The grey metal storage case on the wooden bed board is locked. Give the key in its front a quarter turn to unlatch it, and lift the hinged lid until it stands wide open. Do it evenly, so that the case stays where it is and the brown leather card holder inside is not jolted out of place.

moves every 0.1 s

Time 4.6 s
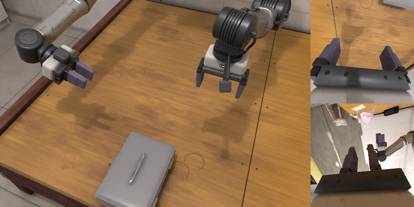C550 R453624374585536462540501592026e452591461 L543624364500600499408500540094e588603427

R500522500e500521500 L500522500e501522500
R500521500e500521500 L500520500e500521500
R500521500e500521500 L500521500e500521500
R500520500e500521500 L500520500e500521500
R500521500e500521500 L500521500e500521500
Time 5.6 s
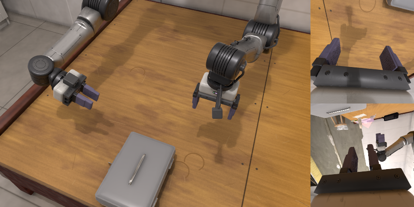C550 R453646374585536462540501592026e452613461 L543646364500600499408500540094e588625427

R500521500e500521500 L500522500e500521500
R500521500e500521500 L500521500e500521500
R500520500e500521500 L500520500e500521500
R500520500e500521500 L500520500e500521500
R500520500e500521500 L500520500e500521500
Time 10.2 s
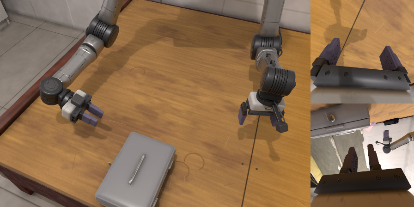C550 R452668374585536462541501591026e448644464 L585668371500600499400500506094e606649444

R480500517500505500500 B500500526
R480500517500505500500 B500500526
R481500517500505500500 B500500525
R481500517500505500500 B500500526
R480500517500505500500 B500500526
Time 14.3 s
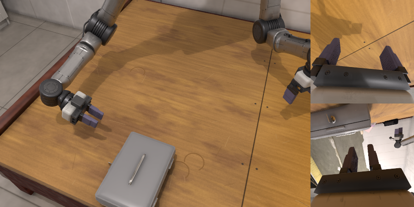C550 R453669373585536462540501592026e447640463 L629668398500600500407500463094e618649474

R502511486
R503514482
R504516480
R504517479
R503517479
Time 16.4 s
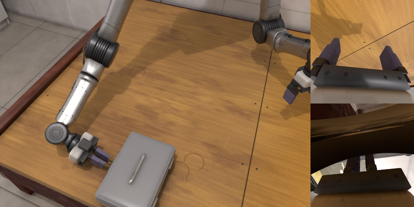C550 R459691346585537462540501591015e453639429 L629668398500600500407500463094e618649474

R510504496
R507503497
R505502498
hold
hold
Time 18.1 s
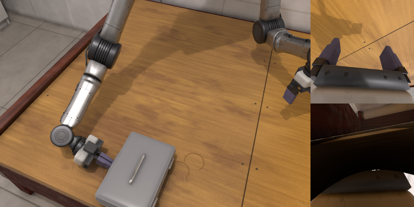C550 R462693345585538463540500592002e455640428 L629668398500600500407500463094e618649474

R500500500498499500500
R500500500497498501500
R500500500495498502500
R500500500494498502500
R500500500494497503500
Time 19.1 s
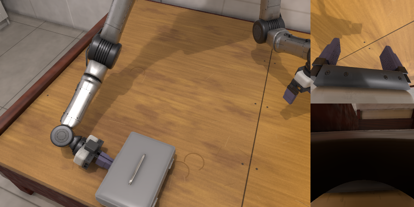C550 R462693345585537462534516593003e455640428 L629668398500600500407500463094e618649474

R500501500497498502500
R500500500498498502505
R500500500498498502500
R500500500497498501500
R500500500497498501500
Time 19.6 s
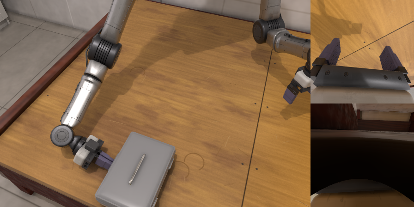C550 R462693345585537462532522592003e455640428 L629668398500600500407500463094e618649474

R500500500497498501500
R500500500498498502500
R500500500497498502505
R500500500495497502500
R500501500493496503500
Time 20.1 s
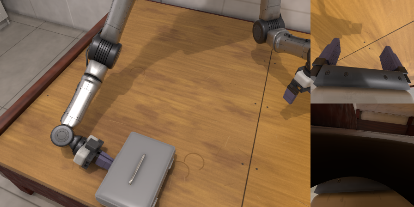C550 R462693345585537462529529591003e455640428 L629668398500600500407500463094e618649474

R500501500492495504500
R500501500493496504505
R500501500496497502500
R500501500498498501505
hold
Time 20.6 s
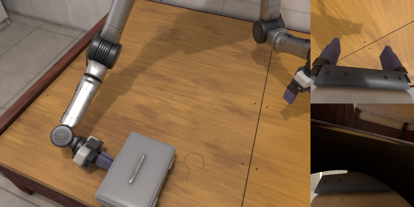C550 R462693345585537462523538589004e455640428 L629668398500600500407500463094e618649474

hold
R500501500497498502507
R500501500494497503500
R500501500491496505500
R500501500489495506500
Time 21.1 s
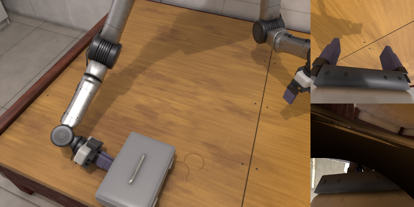C550 R462693345585537462518548586005e455640428 L629668398500600500407500463094e618649474

R500501500487493506507
R500501500486493506500
R500501500486493506507
R500501501486493507500
R500501501486493507500
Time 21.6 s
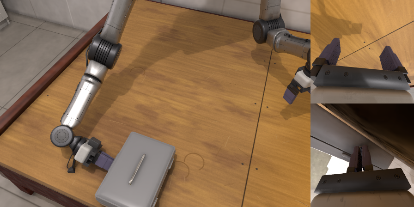C550 R463693345585536463502570572006e455640428 L629668398500600500407500463094e618649474

R500501501486494507507
R500501501486494506500
R500501501486493506500
R500501500486493507500
R500501500486493507507
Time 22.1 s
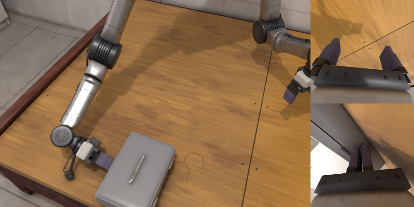C550 R463693345585536463486585550007e456640428 L629668398500600500407500464094e618649474

R500500500486494507500
R499500500487494507500
R499500500487494506500
R499500500488494505500
R500500499489495505500
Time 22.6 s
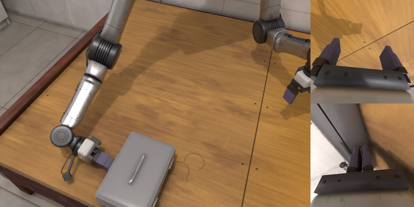C550 R462693345586536463473592527006e455640427 L629668398500600500407500463094e618649474

R500500499490496505500
R500500499491496504500
R500500499493497503500
R501500499495498503500
R501500499496499503500
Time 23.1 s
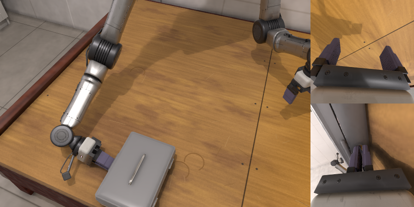C550 R462693345586536463466593513006e456640428 L629668398500600500407500464094e618649474

hold
hold
R501500499499499500527
hold
hold
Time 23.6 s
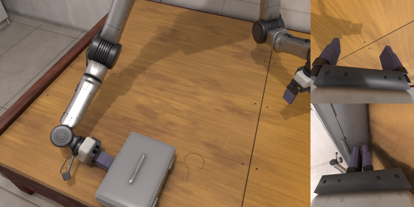C550 R462693345586536464466593512007e456640427 L629668398500600500407500463094e618649474

hold
hold
hold
hold
hold
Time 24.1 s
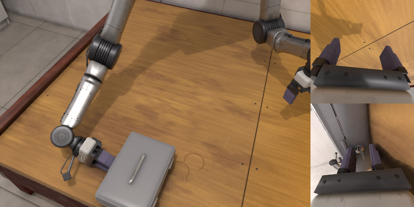C550 R463693345586536463465593511033e456640427 L629668398500600500407500463094e618649474

R499500501
R498500501501500500500
R497499502502501499500
R496497504501501498500
R496495506499500497500
R497492507498500495500
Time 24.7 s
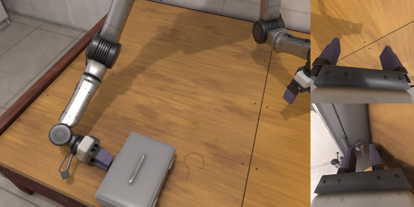C550 R461692346586535463467594512034e455640429 L629668398500600500407500463094e618649474

R499489508498500494500
R502488508498500494500
R504488507497500494500
R507488505497500493500
R509490503497500493500
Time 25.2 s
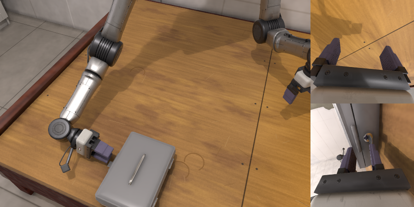C550 R462686350589523462478597508034e456642434 L629668398500600500407500463094e618649474

R510493501497499494500
R510496500498499495500
R509498498498500495500
R509500498499500496500
R508500498499500498500
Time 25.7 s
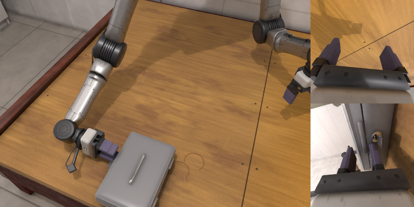C550 R467684350591513462487599504034e459643434 L629668398500600500407500463094e618649474

R506500498
R504500498
R503500498
hold
hold
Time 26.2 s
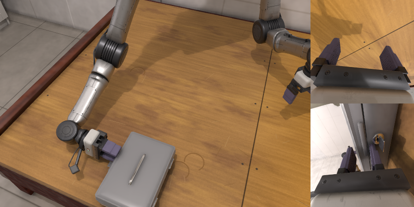C550 R469684349591513461488599504034e460644433 L629668398500600500407500464094e618649474

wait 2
R500499500
R500498500
R500497500
R500496500
R500496500
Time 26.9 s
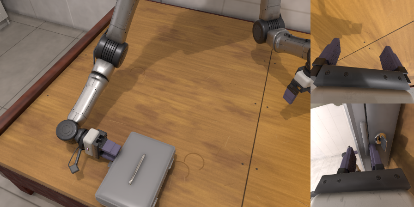C550 R469683349591513461488599504034e460644434 L629668398500600500407500463094e618649474

R500495500
R500495500
R500496500
hold
R500499500
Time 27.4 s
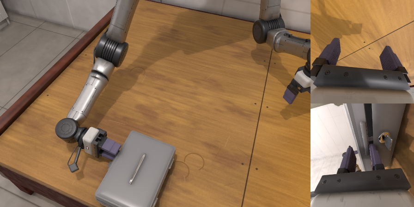C550 R469681349591513461488599504034e460644435 L629668398500600500407500463094e618649474

hold
hold
R500499500501500501500
R501497500503500504500
R501496500504501507500
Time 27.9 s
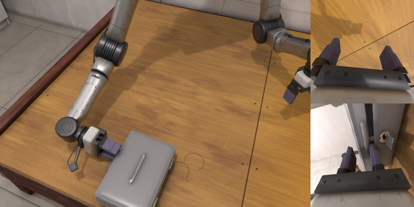C550 R469680349591518462484598507034e460644436 L629668398500600500407500463094e618649474

R502495500503501507500
R502495500503500506500
R502495500503500506500
R502495499502500506500
R502495499502500505500
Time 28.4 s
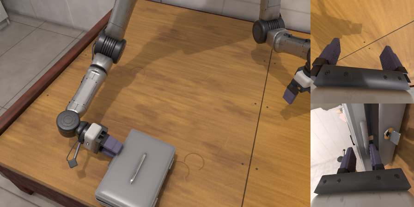C550 R470678349588530462472595512034e458644440 L629668398500600500407500464094e618649474

R503495499502500505500
R503495499502500505500
R504496499502500504500
R504496499502500503500
R505497498501500503500
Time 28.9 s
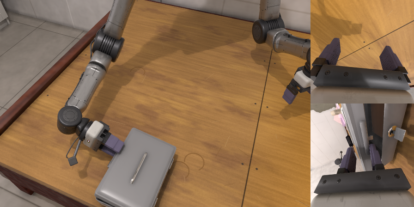C550 R471675349585539463464592515034e456644442 L629668398500600500407500464094e618649474

R506497498501500503500
R507496498
R507495497
R507496497500499500500
R506496497
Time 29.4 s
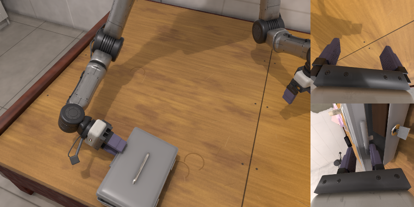C550 R473674348583542464461591516034e456644443 L629668398500600500407500463094e618649474

R500502499500500499500
hold
hold
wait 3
R501500499500500500497
hold
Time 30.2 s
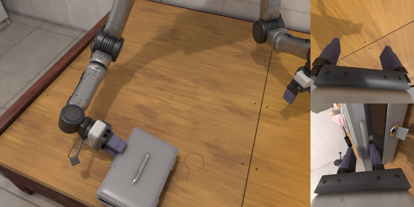C550 R473674348584541464462591517034e456644442 L629668398500600500407500463094e618649474

hold
hold
R501499499500500500497
hold
R501500499499500500497
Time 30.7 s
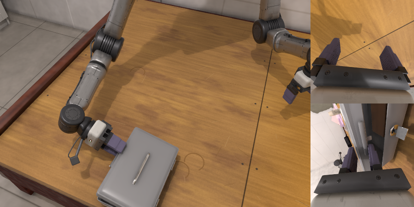C550 R473674348584542464462591517028e456644442 L629668398500600500407500463094e618649474

hold
R501500499500500500497
R501499499500499500497
hold
R502500499500500500497
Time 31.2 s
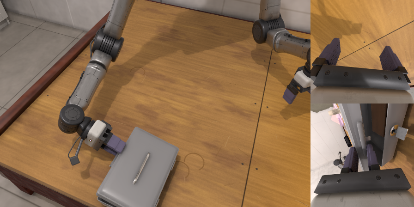C550 R473674348584541464462591516021e456644442 L629668398500600500407500463094e618649474

hold
R502500499500500499497
hold
R502500499500500500497
hold
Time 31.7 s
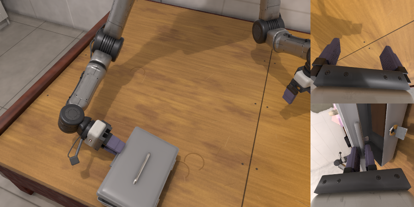C550 R473674348584542464462591517015e456644442 L629668398500600500407500463094e618649474

R502500499500500500497
hold
R502500499500500499497
hold
R502500499500500500497
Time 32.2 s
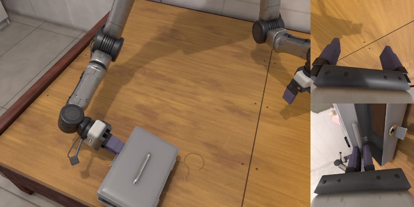C550 R472674348584541464462591517009e456644442 L629668398500600500407500463094e618649474

hold
hold
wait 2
R503498499500499500497
R503497499500499501500
R504495498501500503500
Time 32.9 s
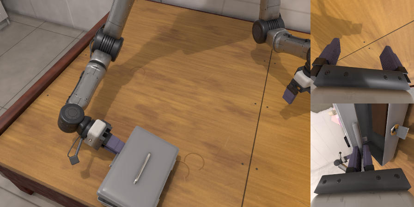C550 R473673348583542464461591517009e456644442 L629668398500600500407500463094e618649474

R505493498502500504500
R505491498502500505500
R506490498502500506500
R506489498502500507500
R506490498503500507500
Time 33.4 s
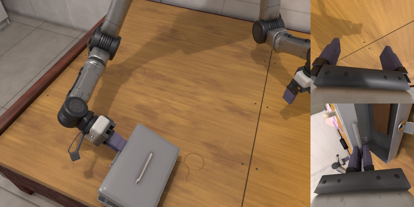C550 R475668347578552466452585521009e453643443 L629668398500600500407500463094e618649474

R506490498503499506500
R506490497503499506500
R507490497503499506500
R507490497502499507500
R507490497502499506500
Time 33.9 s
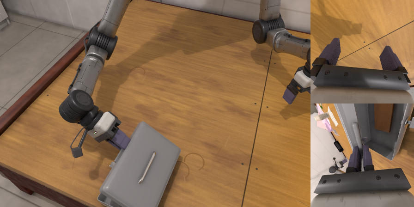C550 R477663346571563469442578525008e450641441 L629668398500600500407500463094e618649474

R508490497503500506500
R508490497503499506500
R509491497502499507500
R509491496502499506500
R509491496503499506500
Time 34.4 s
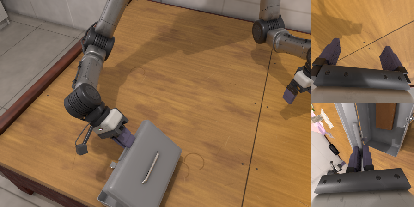C550 R481658344564572472434570529008e448639438 L629668398500600500407500464094e618649474

R508493496502499506500
R507494497502499505500
R506496497501499503500
R504498498501499502500
hold
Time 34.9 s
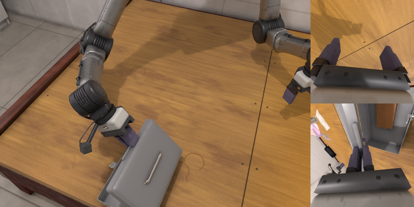C550 R484655343559577475430564531008e448638434 L629668398500600500407500463094e618649474

hold
hold
R502500499500499501500
R504498499501499502500
R505497498501499503500
R507496498501499504500
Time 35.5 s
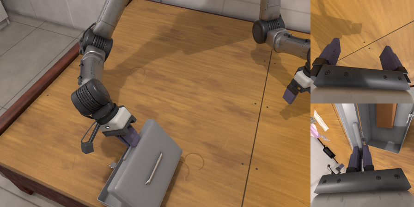C550 R485654343556579476428561532008e447637432 L629668398500600500407500463094e618649474

R509495498502499505500
R510494497503499507500
R511493497503499507500
R511494497503499507500
R511495497503499507500
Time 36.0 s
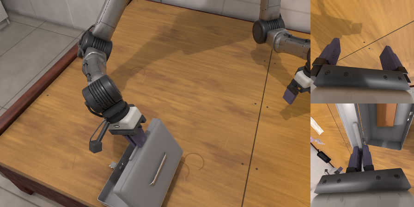C550 R490650341546586480421550535008e448635426 L629668398500600500407500463094e618649474

R510496498503499507500
R511496497503499507500
R511495497504499507500
R512496497504499507500
R512496497503499507500
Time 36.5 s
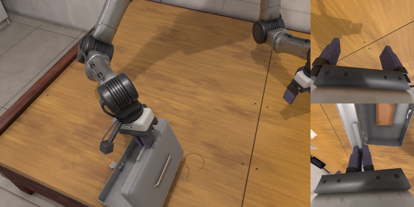C550 R495647338534593485415537537008e450632417 L629668398500600500407500463094e618649474

R511497497503499507500
R511498497503499506500
R512498497504499506500
R512498497504499507500e504491482
R513498497504499507500e502488481
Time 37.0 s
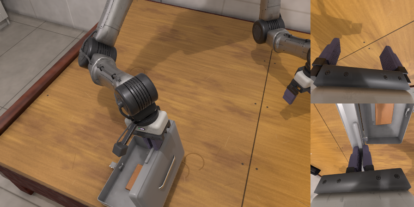C550 R500645336524597490412526539008e453629408 L629668398500600500407500463094e618649474

R512499497503499507500e503489482
R512499497503499507500e506490483
R512499498503499507500e506490483
R511499498503499506500e505491485
R509499499503499505500e504492487
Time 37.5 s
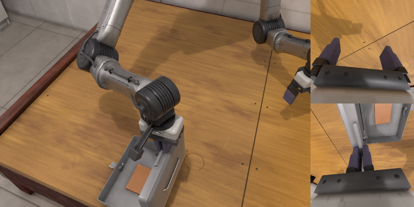C550 R506644333511599495409512540008e456624399 L629668398500600499407500463094e618649474

R506500500502499503500e501492490
R503500500501499502500e499493493
R501501501e499496497
Re499498499
hold
